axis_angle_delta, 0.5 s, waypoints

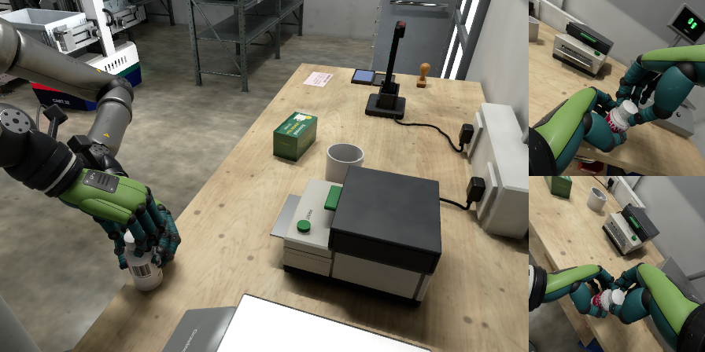R 481 90 101, 0 0 -100, 89 46 0, 21, tips 11 29 124, 21 64 125, 3 65 126, -12 58 121, -28 61 109. L 486 85 60, 40 -82 -40, -90 -43 -2, 36, tips 11 -20 124, 20 -69 125, 4 -72 125, -12 -72 121, -28 -67 109. Camera 804 -209 502, -28 75 -59, 94 34 -1

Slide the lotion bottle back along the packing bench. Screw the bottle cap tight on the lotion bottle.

right position: 0.1 -0.1 0.0; rotation: -0.07 -0.06 -1.00 3.0; gripper: 0.6; thumb: 1.4 4.3 -2.2; index: -0.1 -2.5 -1.0; middle: 0.2 -1.7 -0.7; ring: 0.0 0.0 0.0; little: 0.0 0.0 0.0
left position: 0.0 0.2 -0.5; rotation: 0.84 -0.24 0.48 0.5; gripper: 2.1; thumb: -0.1 -4.3 -1.7; index: 0.0 2.7 -1.0; middle: 0.0 1.4 -0.5; ring: 0.0 0.6 -0.1; little: 0.0 0.0 0.0
